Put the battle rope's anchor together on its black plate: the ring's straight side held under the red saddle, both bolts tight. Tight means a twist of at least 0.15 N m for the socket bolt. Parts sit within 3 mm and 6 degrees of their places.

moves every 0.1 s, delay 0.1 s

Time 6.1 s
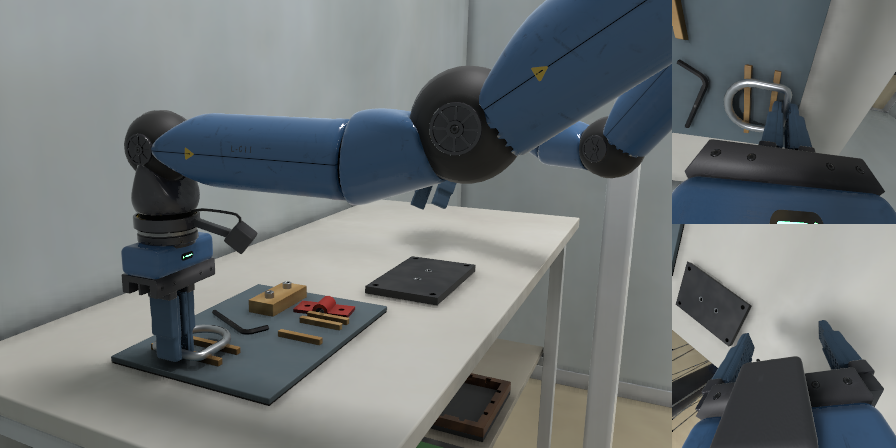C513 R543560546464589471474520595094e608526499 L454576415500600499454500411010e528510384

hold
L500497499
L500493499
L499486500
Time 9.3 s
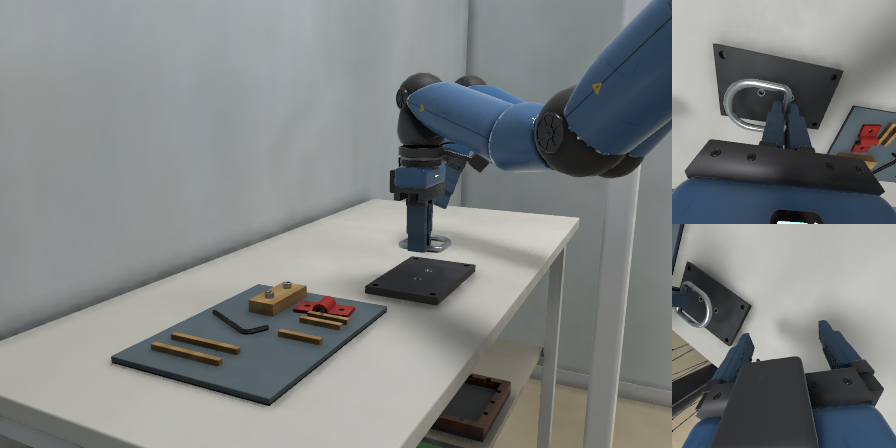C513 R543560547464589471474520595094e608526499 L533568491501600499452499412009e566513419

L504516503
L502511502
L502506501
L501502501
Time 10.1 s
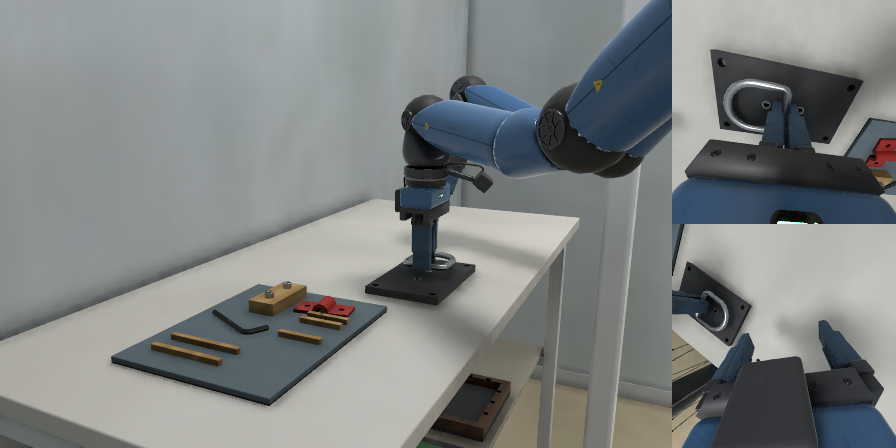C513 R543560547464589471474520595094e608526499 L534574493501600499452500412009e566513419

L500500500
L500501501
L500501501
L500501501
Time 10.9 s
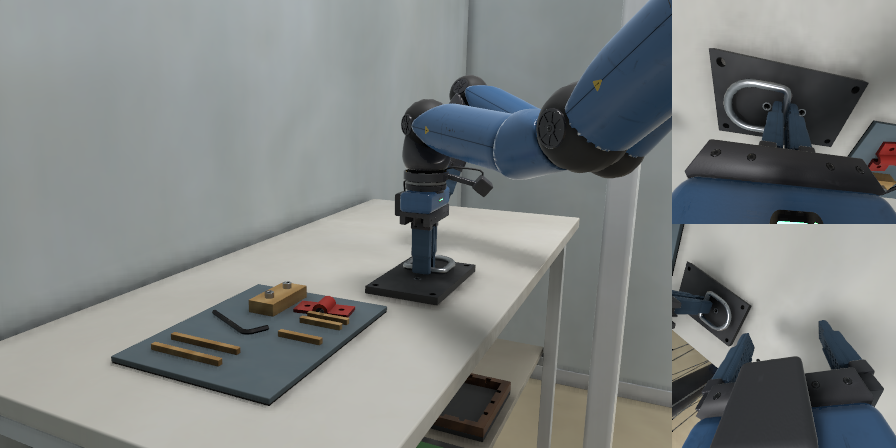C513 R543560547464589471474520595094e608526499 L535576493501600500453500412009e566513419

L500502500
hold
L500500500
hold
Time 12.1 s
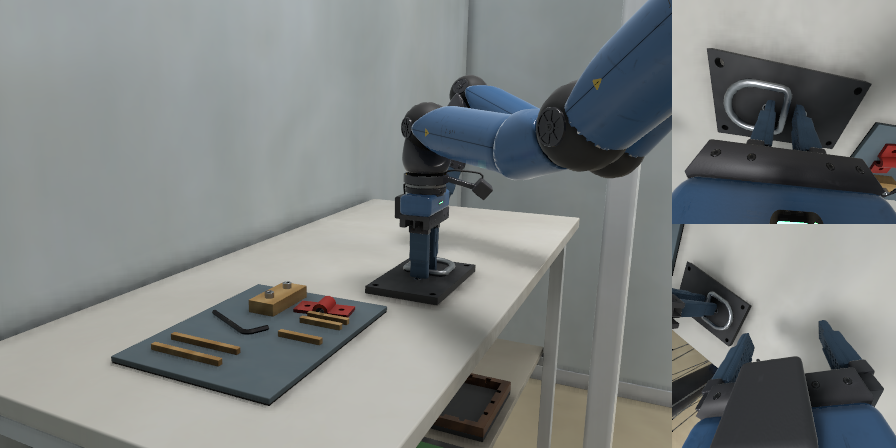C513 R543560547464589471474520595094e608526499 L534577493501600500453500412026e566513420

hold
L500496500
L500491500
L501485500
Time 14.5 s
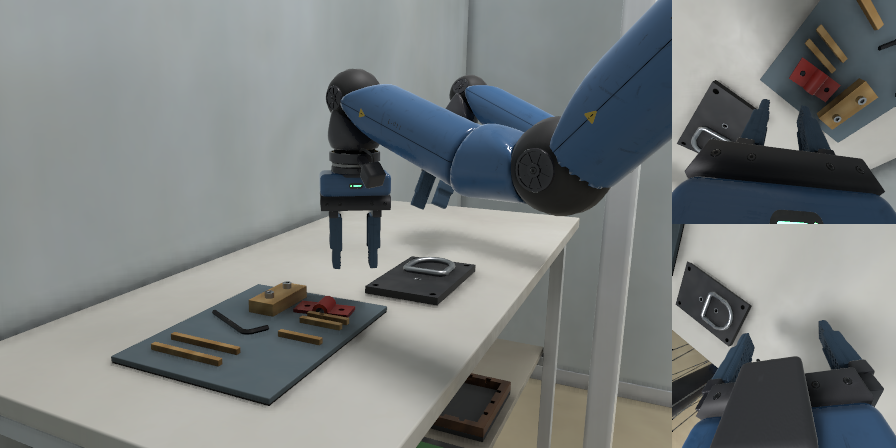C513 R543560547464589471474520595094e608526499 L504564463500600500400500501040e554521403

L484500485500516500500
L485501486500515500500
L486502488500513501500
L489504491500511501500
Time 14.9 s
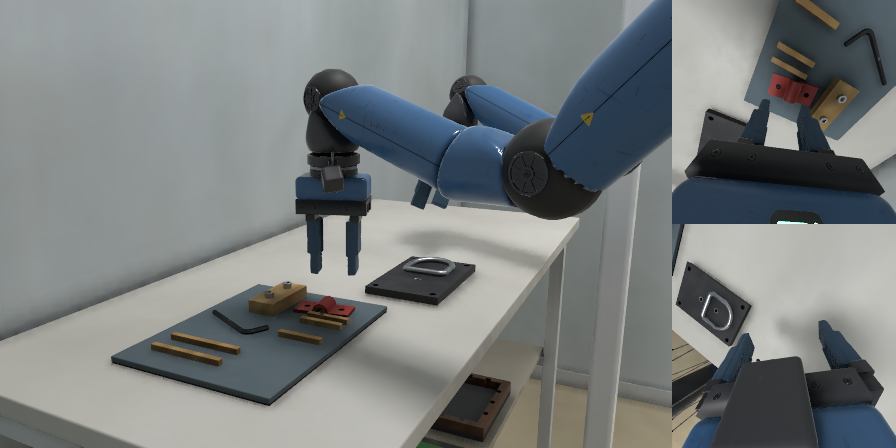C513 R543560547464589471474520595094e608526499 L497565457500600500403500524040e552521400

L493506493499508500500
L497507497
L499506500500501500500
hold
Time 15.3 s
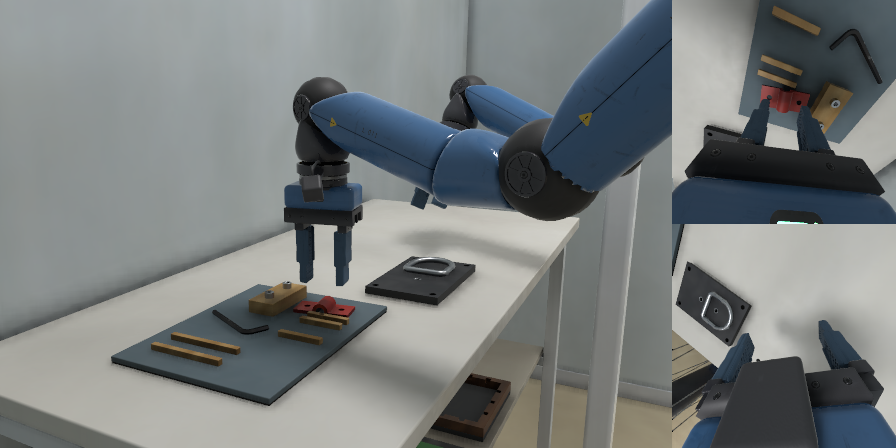C513 R543560547464589471474520595094e608526499 L495568456500600499405500531040e551521399

hold
L501500500
hold
hold
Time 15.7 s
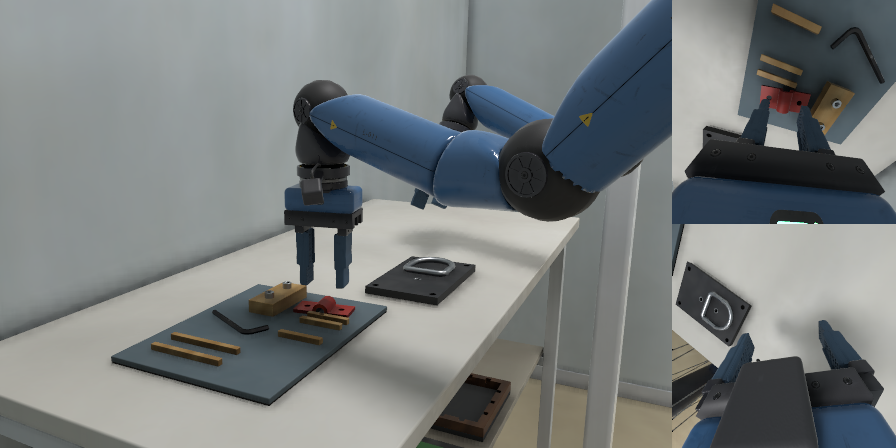C513 R543560546464589471474520595094e608526499 L496568456500600499405500532040e551522399

hold
L500502499500500500503
L500504499500500500496
L501506500
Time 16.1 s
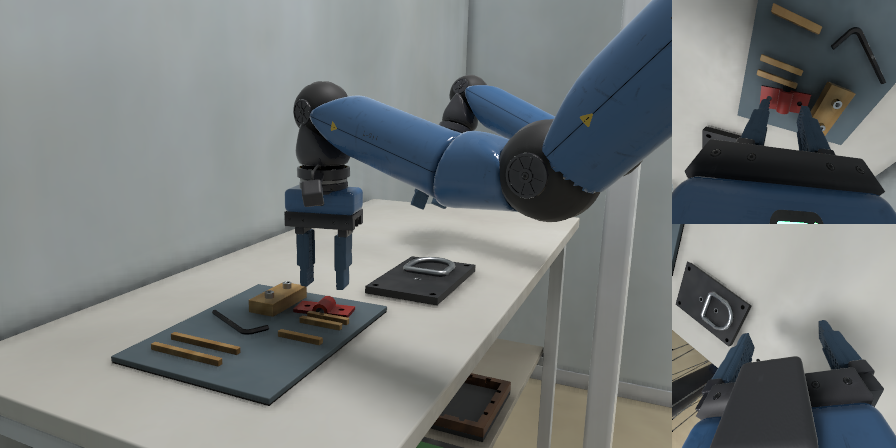C513 R543560547464589471474520595094e608526499 L496569456500600499405500532040e551522399

L501508500500500500493
L500510500
L500510500
L500509500
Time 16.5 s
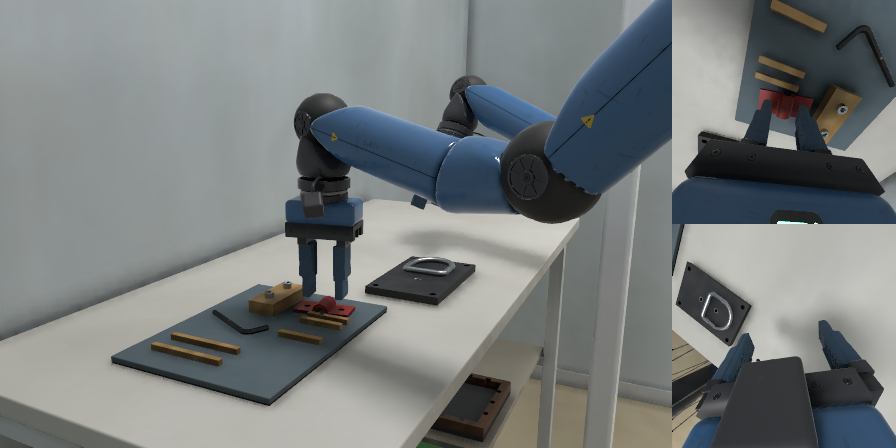C513 R543560547464589471474520595094e608526499 L496573456500600499405500532035e551522399

L500509500
L500506500
L500504500500500500503
hold
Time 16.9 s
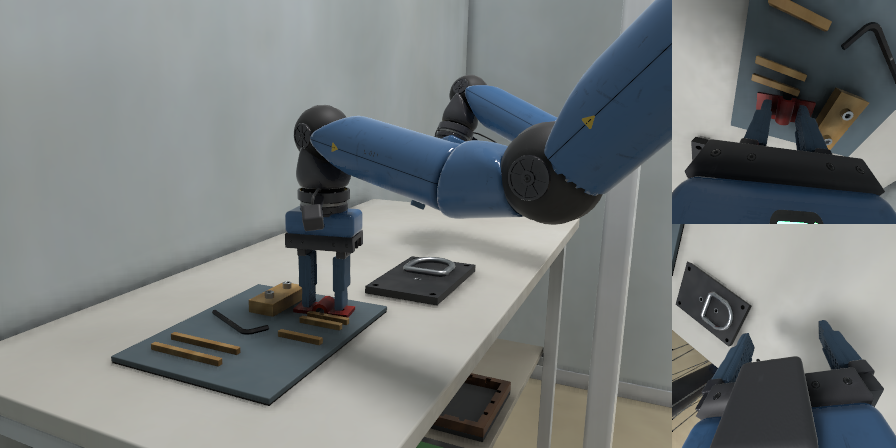C513 R543560547464589471474520595094e608526499 L496576456500600499405500532035e551522399

hold
L500500500500500500462
hold
hold
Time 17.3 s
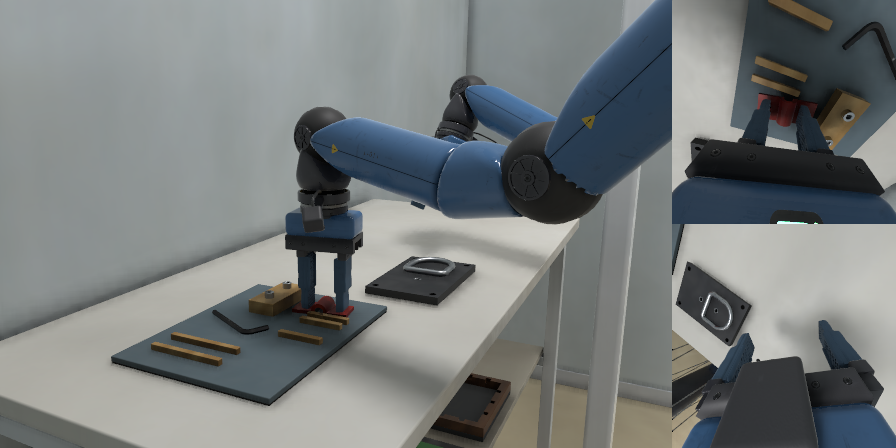C513 R543560547464589471474520595094e608526499 L496577456500600499405500532038e551522399

hold
hold
hold
L500500499
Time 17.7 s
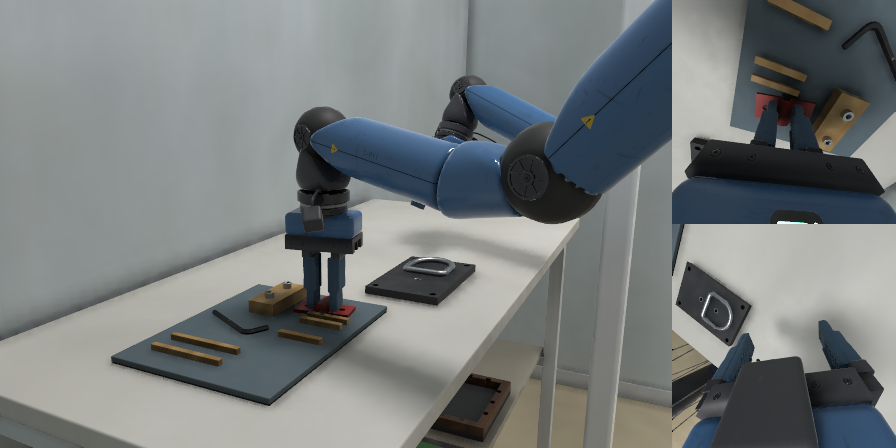C513 R543560547464589471474520595094e608526499 L496577456500600499405500532021e551522399

hold
hold
L500498499
L500495499
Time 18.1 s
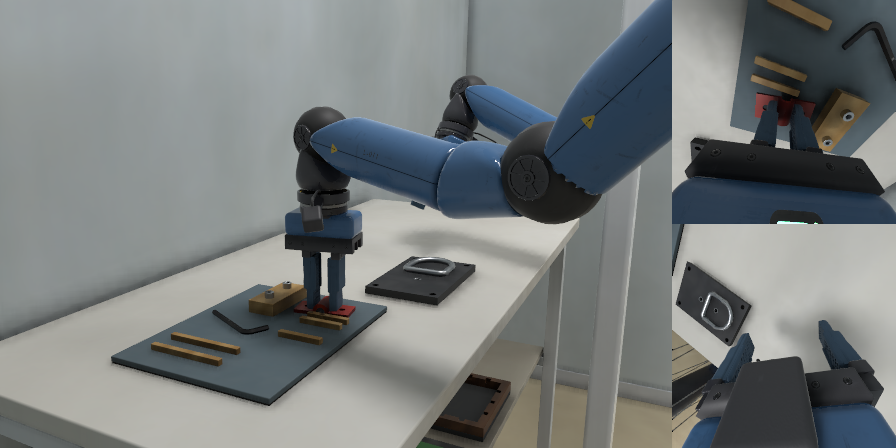C513 R543560547464589471474520595094e608526499 L496577456500600499405501532021e551522399

L500490500
L500485500
L500481500
L501479501500499500500
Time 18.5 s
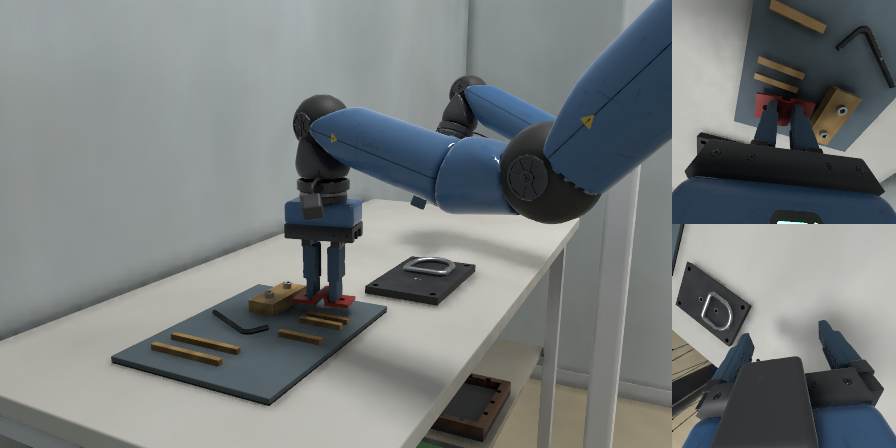C513 R543560547464589471474520595094e608526499 L495571455500600499405500532021e551522399

L506480506500494500500
L511484510500489500500
L513491513500487500500
L515496515500485500500
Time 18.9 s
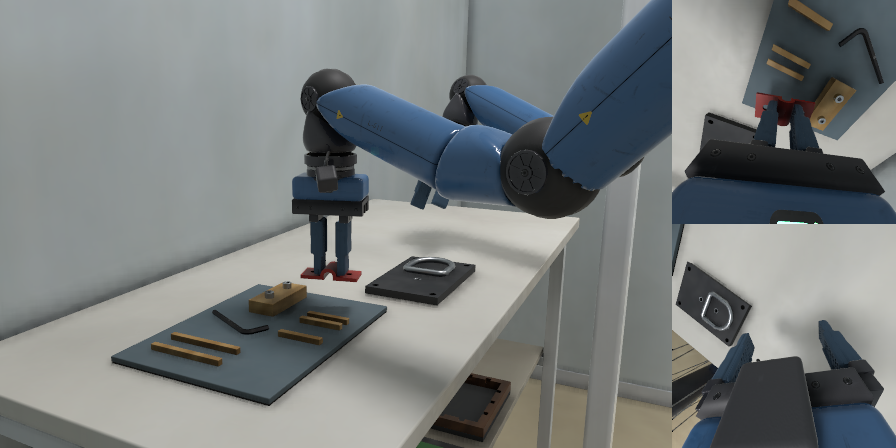C513 R543560546464589471474520595094e608526499 L499564459500600499402500518021e552521401

L515499516500484500500
L516500516500484500500
L516500515501484500500
L515500515501484500500
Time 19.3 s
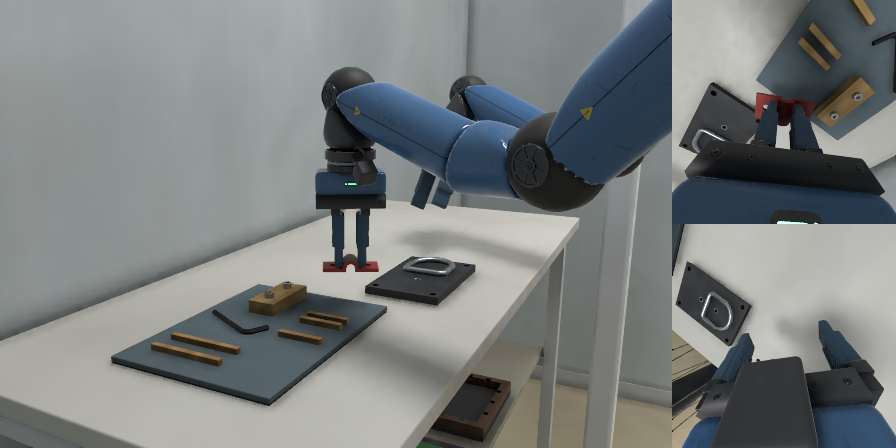C513 R543560547464589471474520595094e608526499 L505564466500600499400500496021e554520404

L516500514500484500500
L516500514500484500500
L516500514500484500500
L516499514500485500500
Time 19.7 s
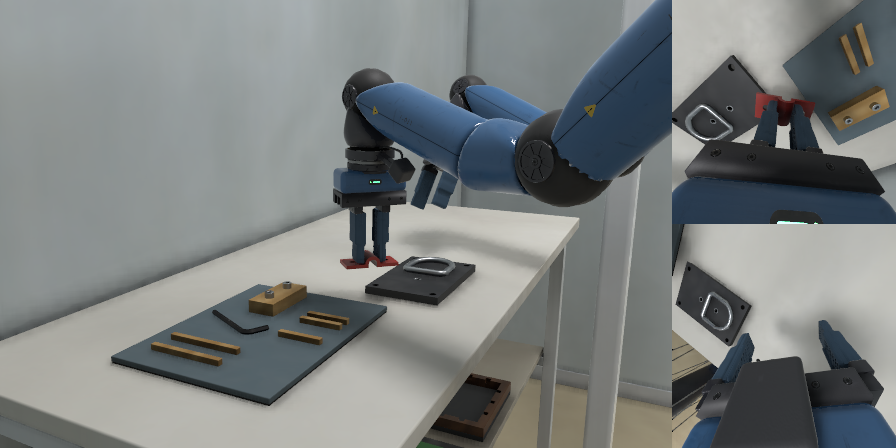C513 R543560547464589471474520595094e608526499 L512564472500600500404500471021e557520407

L516499514500485500500
L515500513500484500500
L516500514501484500500
L517499515501484500500
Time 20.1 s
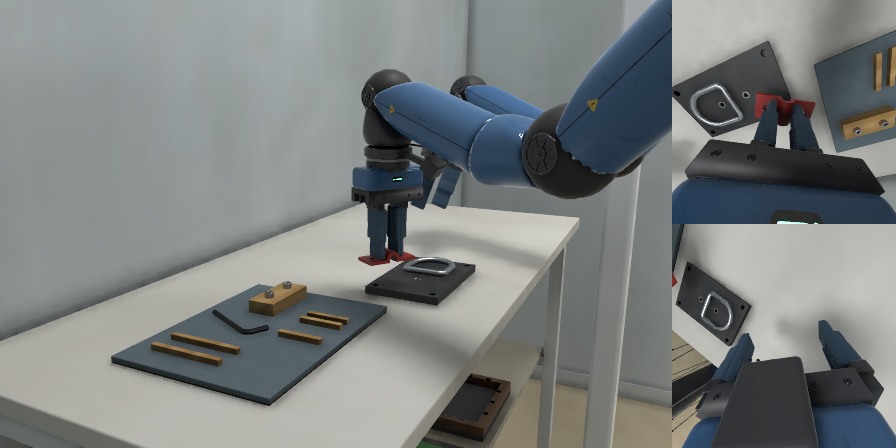C513 R543560547464589471474520595094e608526499 L519565479500600499414500449021e560518411

L518499515500484500500
L518499515500484500500
L517499514500484500500
L516499514500485500500
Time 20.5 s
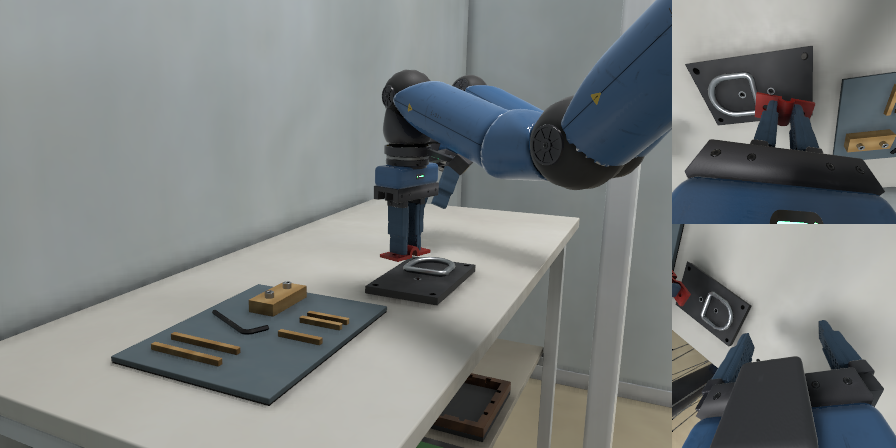C513 R543560547464589471474520595094e608526499 L528565486500600500432500427021e564516415

L515500513500485499500
L513501513500486499500
L510505511501489500500
L508510507501492500500
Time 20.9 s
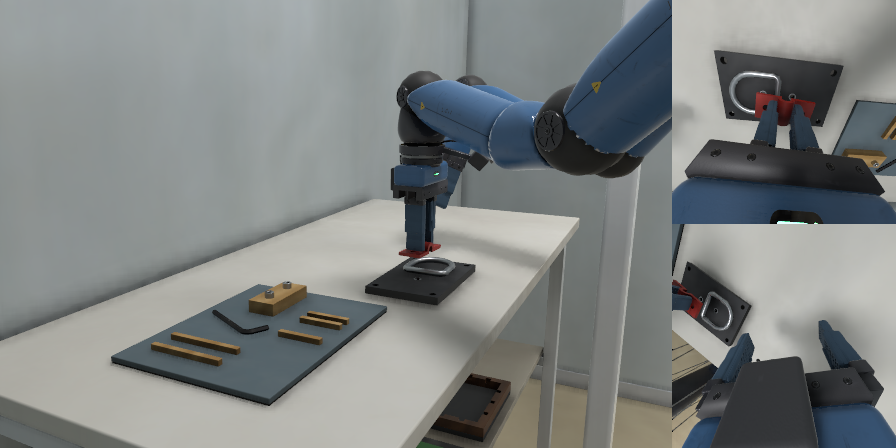C513 R543560547464589471474520595094e608526499 L533566492501600500449500414021e566513419

L505513503500496500500
L501512501
L500508500
L500504499
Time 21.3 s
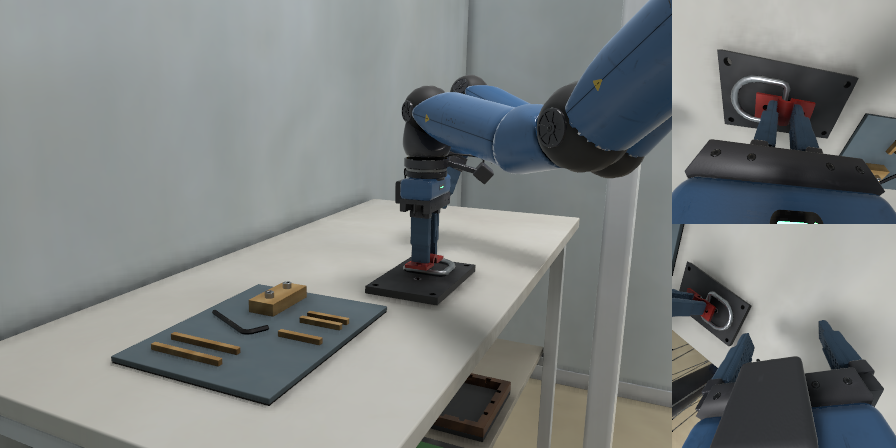C513 R543560547464589471474520595094e608526499 L534571493501600500452500412021e566513420

L500502499
hold
hold
hold
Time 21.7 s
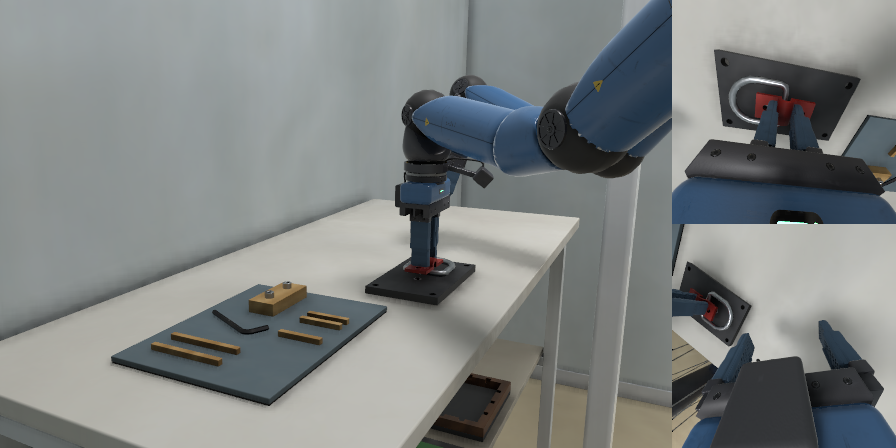C513 R543560547464589471474520595094e608526499 L534572493501600500452500412021e566513419

hold
L499500500
L499502501
L500503501500499500500
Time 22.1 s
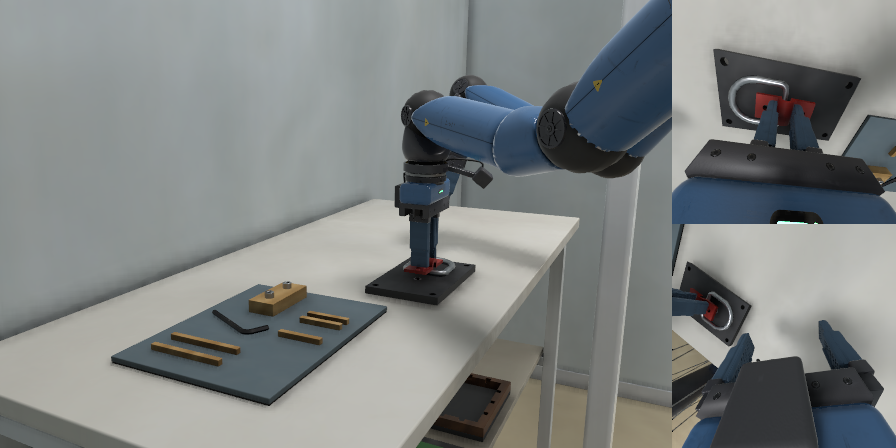C513 R543560547464589471474520595094e608526499 L534572493501600500452500412021e566513420

L500503501
L500502500
L500502499
L501503499
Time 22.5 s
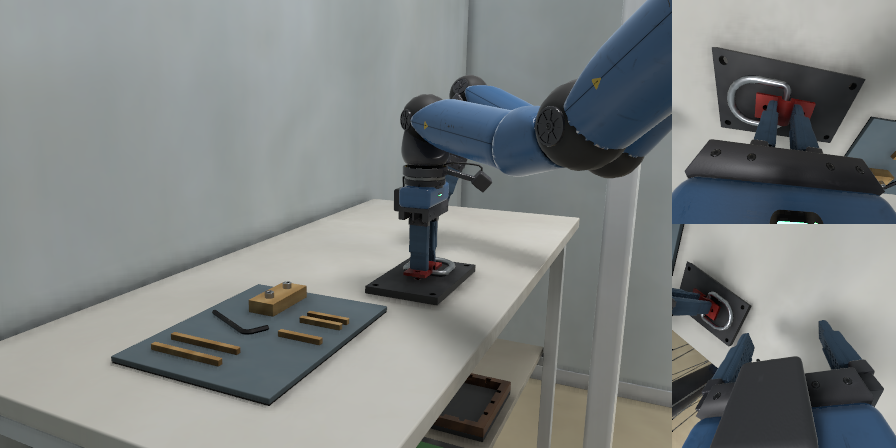C513 R543560547464589471474520595094e608526499 L534574493501600500452500412021e566512420

hold
L500501500
hold
hold
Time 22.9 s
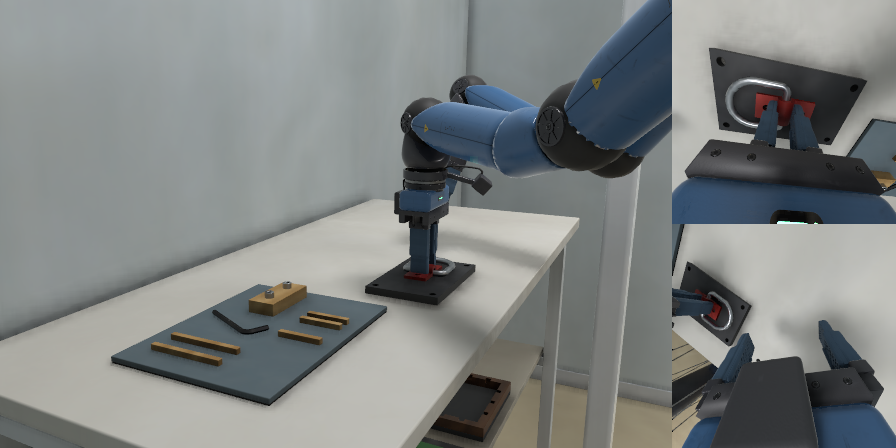C513 R543560547464589471474520595094e608526499 L534575493501600500452500412021e566512420

hold
hold
hold
hold
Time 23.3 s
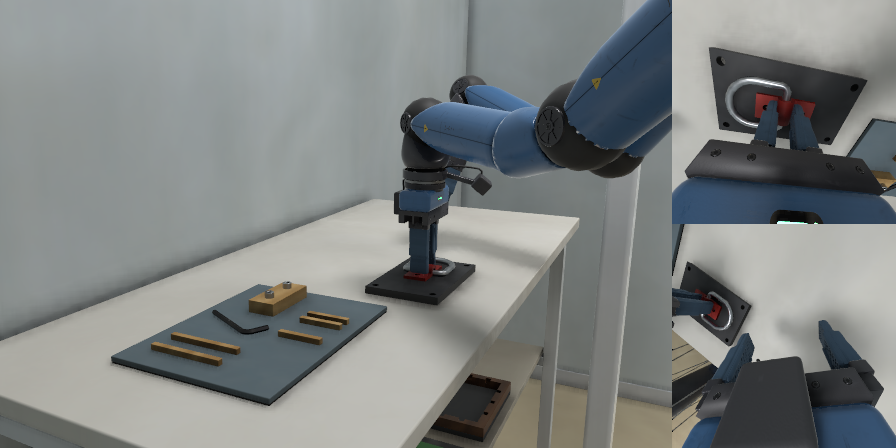C513 R543560547464589471474520595094e608526499 L534575493501600500452500412021e566512420

L501500500
L501501500
hold
hold
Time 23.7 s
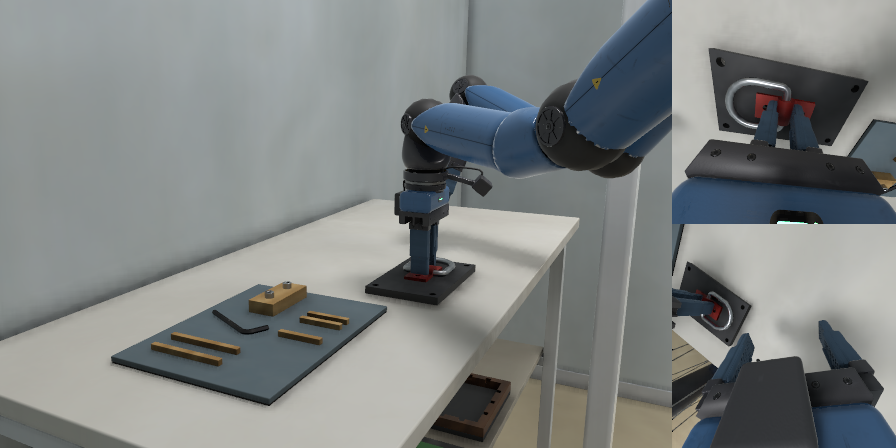C513 R543560547464589471474520595094e608526499 L534575493501600500452500412021e566512420

hold
hold
hold
hold
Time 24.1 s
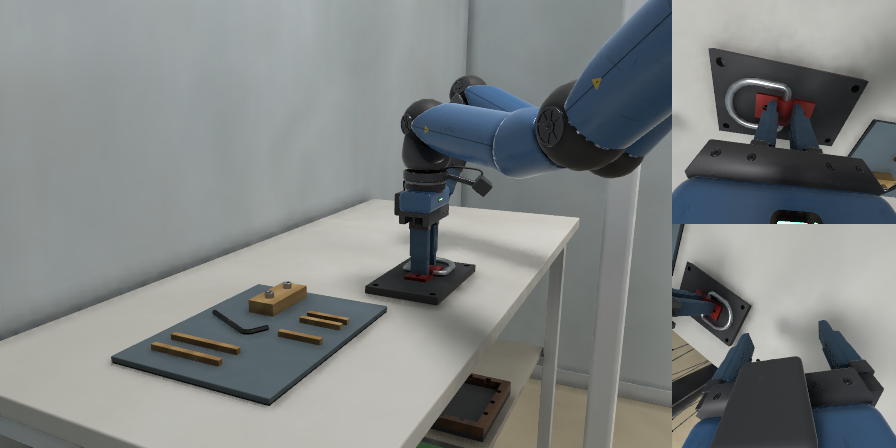C513 R543560547464589471474520595094e608526499 L534575493501600500452500412021e566512420

L500499499
hold
hold
hold
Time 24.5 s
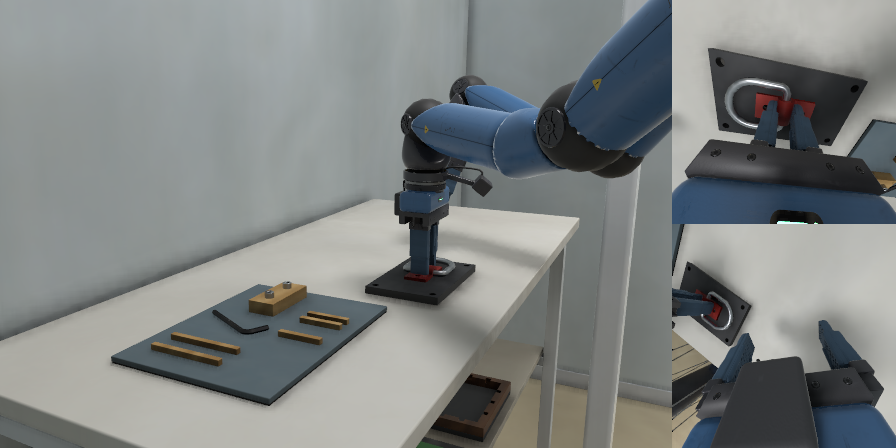C513 R543560547464589471474520595094e608526499 L534575493501600500452500412021e566513420

L499499499500501500500
L500500499
L500500499
hold
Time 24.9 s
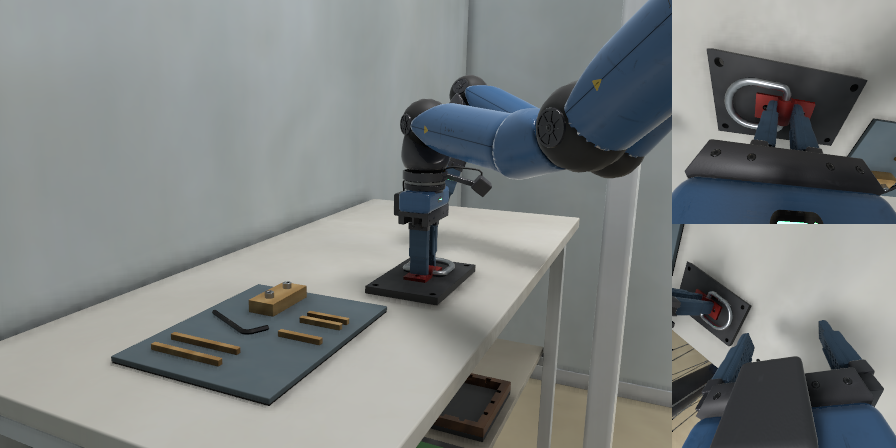C513 R543560547464589471474520595094e608526499 L534575493501600500452500412021e566513420

hold
hold
hold
L501499500
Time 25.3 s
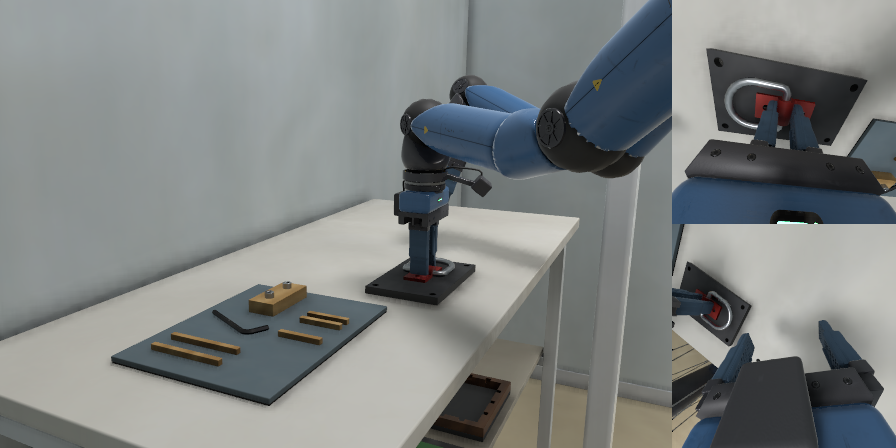C513 R543560547464589471474520595094e608526499 L534575493501600500452500412021e566513420

hold
L501500501
hold
hold
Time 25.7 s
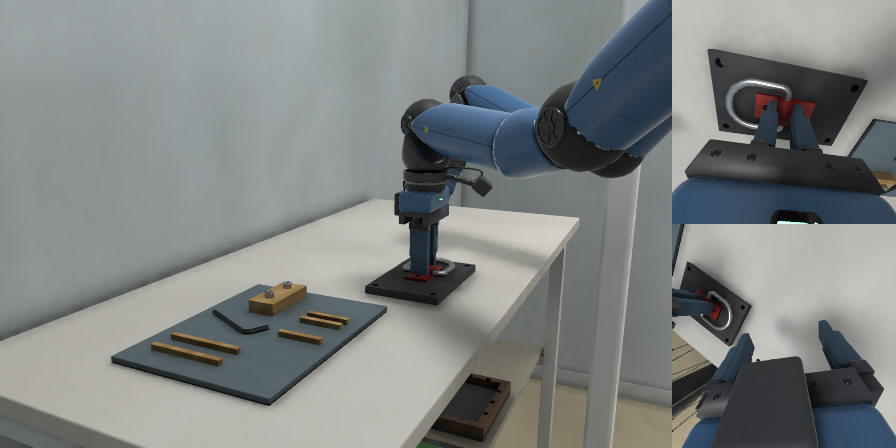C513 R543560546464589471474520595094e608526499 L534575493501600500452500412021e566512420

hold
hold
hold
L500500500500500500515
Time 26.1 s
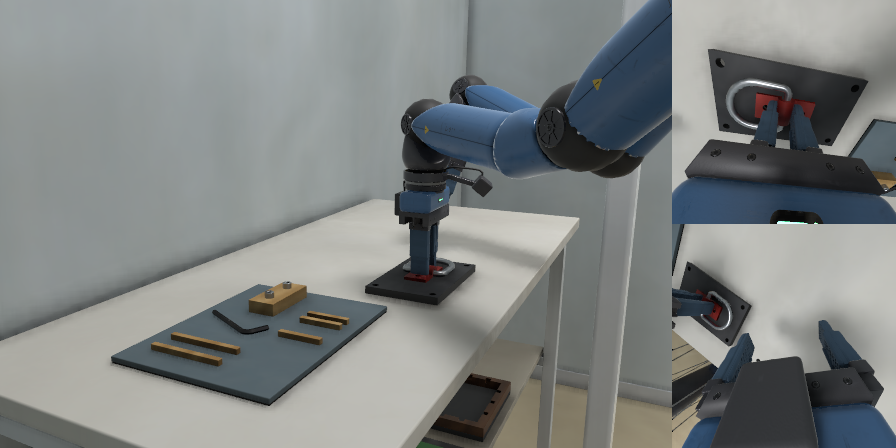C513 R543560546464589471474520595094e608526499 L534575493501600500452500412021e566513420

hold
hold
hold
hold
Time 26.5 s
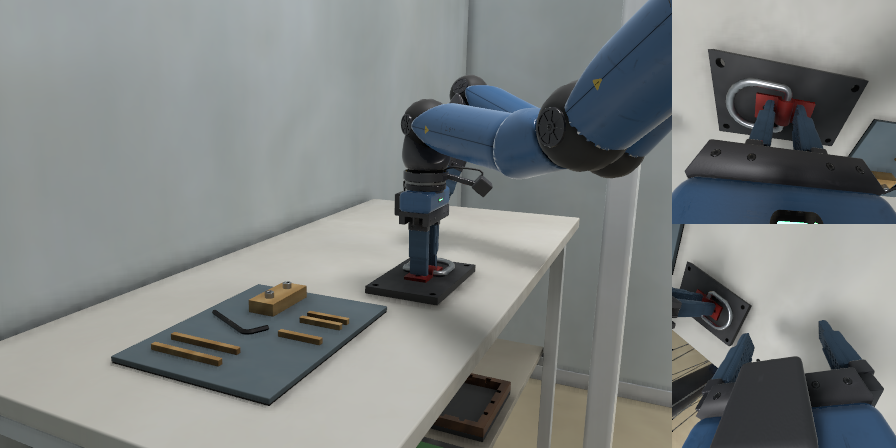C513 R543560547464589471474520595094e608526499 L534575493501600500452500412036e566512420

hold
hold
hold
L500497500
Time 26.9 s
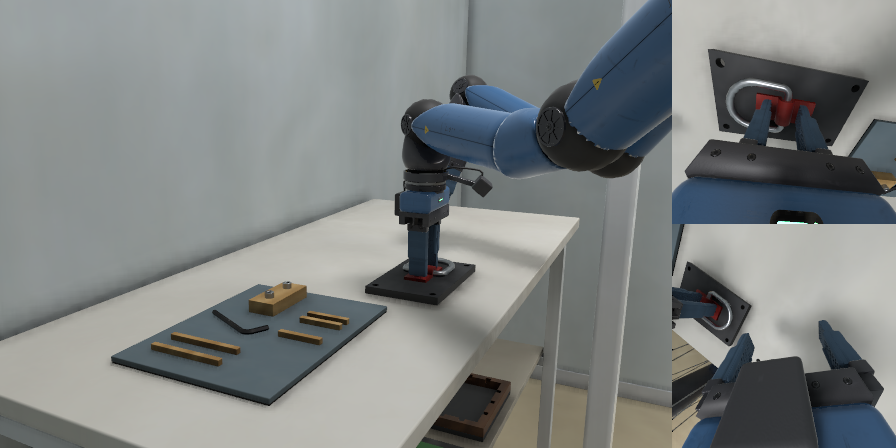C513 R543560547464589471474520595094e608526499 L534575493501600500452500412036e566512420

L500494500
L500489500
L500485500
L497480498500498500500
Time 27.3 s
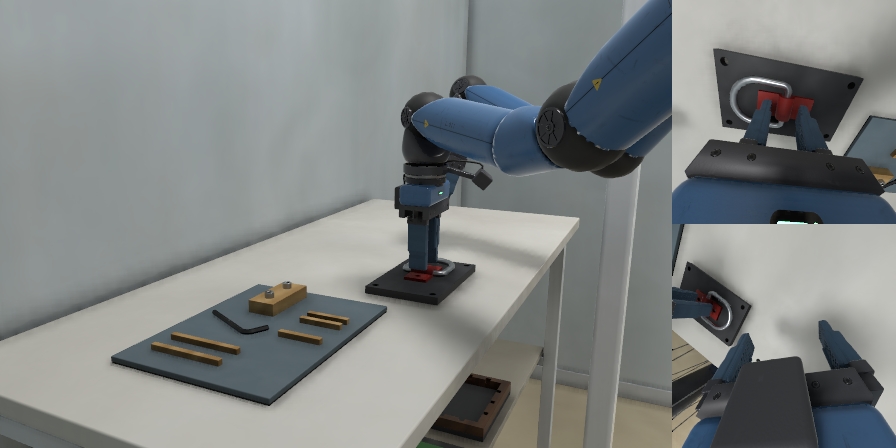C513 R543560547464589471474520595094e608526499 L534572493501600500452500412036e566513420

L493478495500496500500
L485484492500491500500
L478492490499487500500
L475497488499485500500
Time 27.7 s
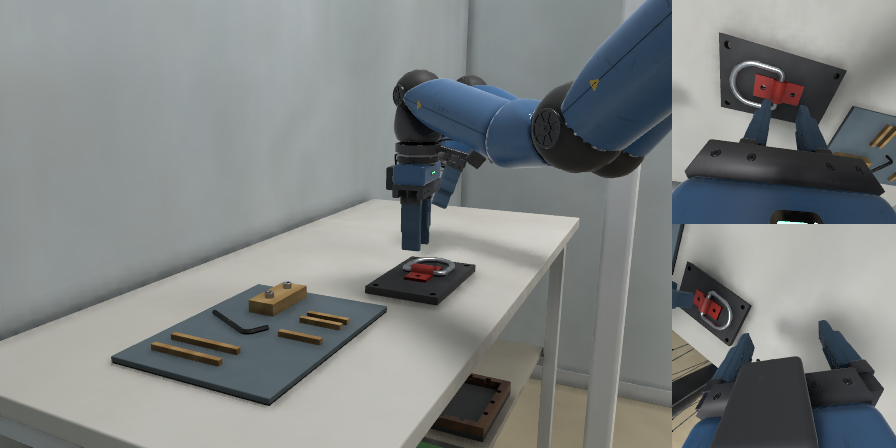C513 R543560546464589471474520595094e608526499 L528564490500600500464500407036e563512419

L474499487500484500503
L474500487500484500500
L474500489500484500496
L475499488500484500500
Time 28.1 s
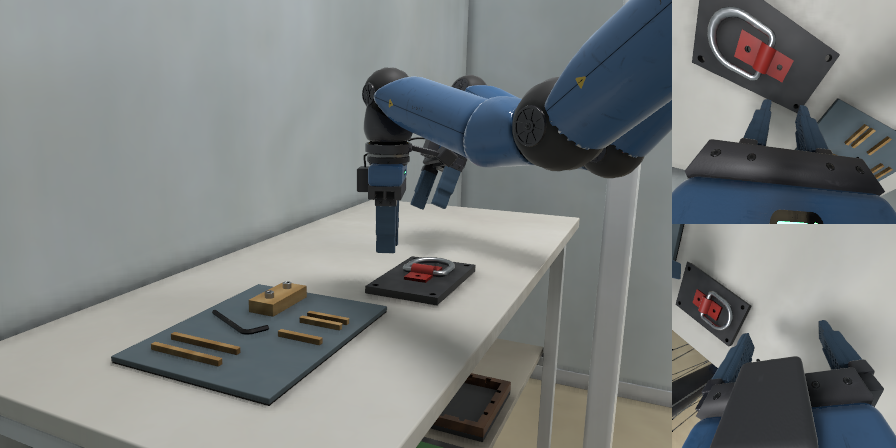C513 R543560547464589471474520595094e608526499 L518564485501600500485500401039e559512417

L475499487500484500491
L473500487500484501500
L472500487500484501490
L473501487500484500500
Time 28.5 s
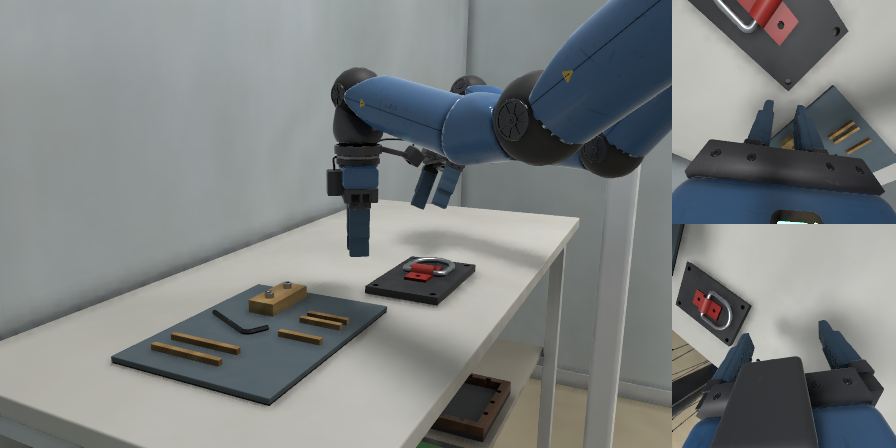C513 R543560547464589471474520595094e608526499 L506564479500600500510500400028e553510415

L474502487500484500500
L473501487500484500500
L473499487500484500500
L475499488500485501500
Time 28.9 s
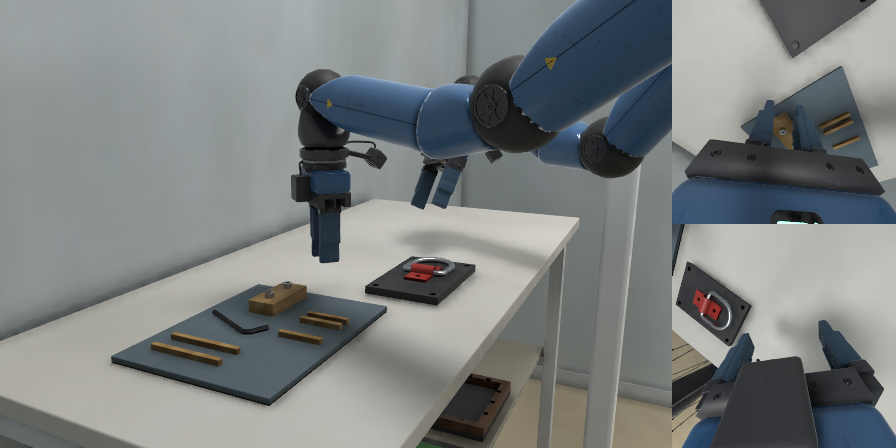C513 R543560547464589471474520595094e608526499 L492564473501600500537500407028e545505412

L478500489500486501500
L481502490500488500500
L484504491500490500500
L489506494500493500500
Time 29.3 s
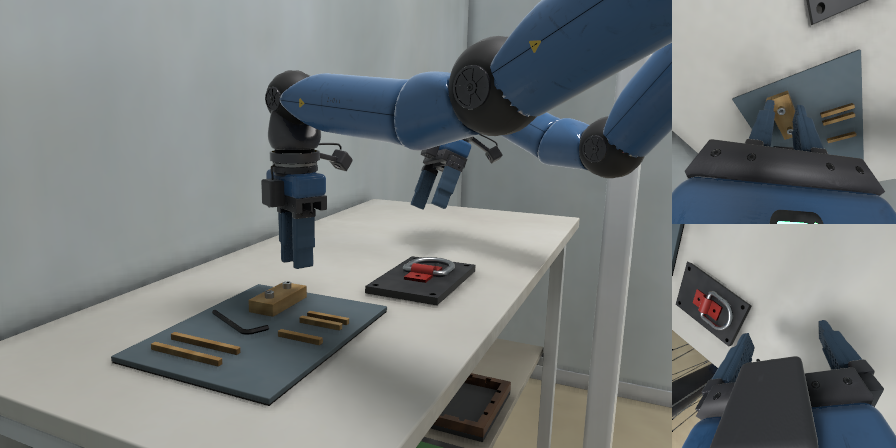C513 R543560547464589471474520595094e608526499 L484566468501600500554500416028e539501411

L494508497500496500500
L497507499
L499505500
hold
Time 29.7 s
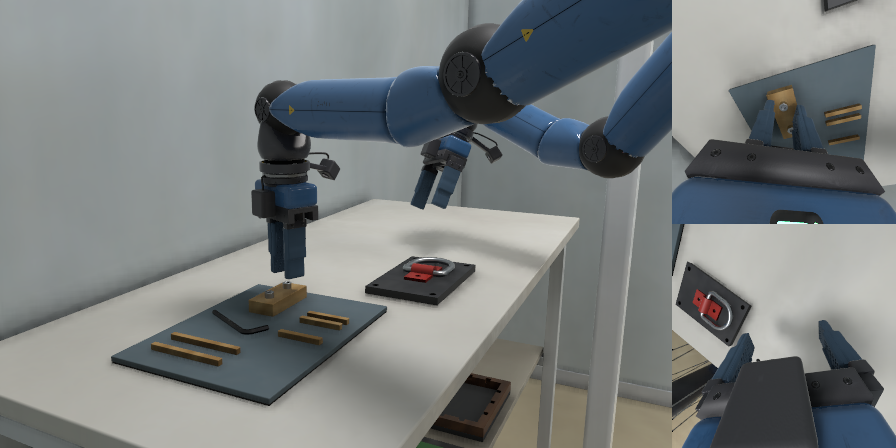C513 R543560547464589471474520595094e608526499 L482569467501600500557499418028e538499412

hold
hold
L501500500500500500503
L501501500500500500496
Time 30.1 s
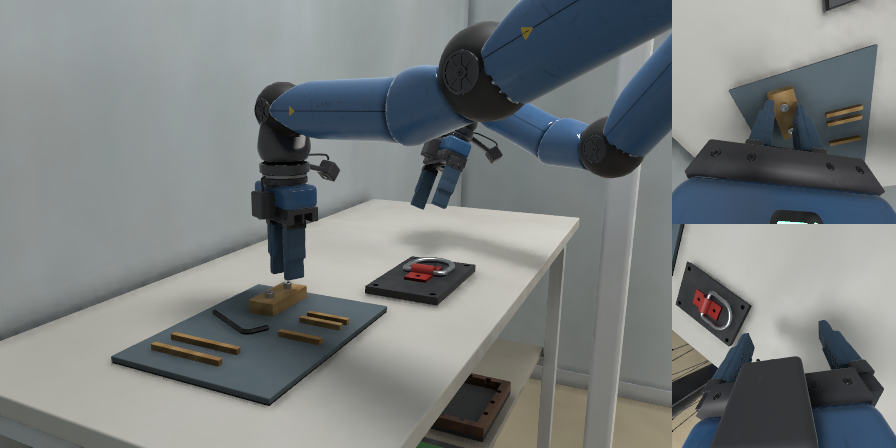C513 R543560547464589471474520595094e608526499 L482569467501600500557500418028e538499412

L500503500
L500504500500500500495
L500504500500500500504
L500505499
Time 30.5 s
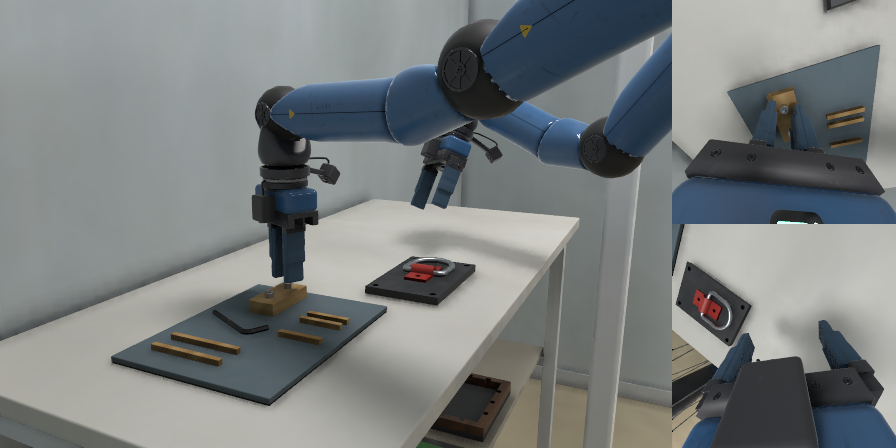C513 R543560547464589471474520595094e608526499 L482571467501600500557499418023e537498412

L499504499
L499504500
L500503500
L500501500500500501503
